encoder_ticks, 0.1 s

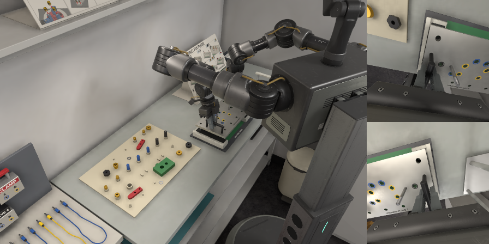R joints 95 -13 -125 65 -64 25 -40, 528 9 109, -12 -7 -99, 50 -87 0, 13. L joints 98 34 -125 115 -54 7 17, 405 224 106, -22 -13 -97, 50 -87 0, 13. Torso joints 856. Base. Camera -552 832 1043, 70 -33 -63, -43 -90 0
3126,1904,631,2791,1319,2328,1591,13,3158,2433,622,3359,1429,2133,2245,13,856,0,0,2048

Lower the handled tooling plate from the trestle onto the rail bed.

3121,1901,627,2788,1321,2322,1592,0,3149,2433,622,3352,1434,2123,2238,0,857,0,0,2048
